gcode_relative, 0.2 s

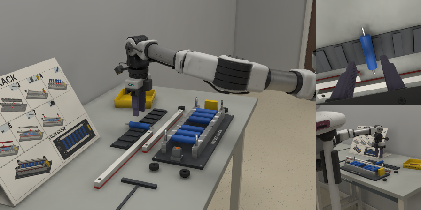R 826 -151 895, 0 0 -100, -42 -91 0, 40. Base. Camera 812 1077 1354, -4 -94 -34, -100 4 -1

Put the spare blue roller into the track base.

G91 G1 X0.0 Y-0.2 Z-15.7 A0.0 B0.0 C0.0 S36.3
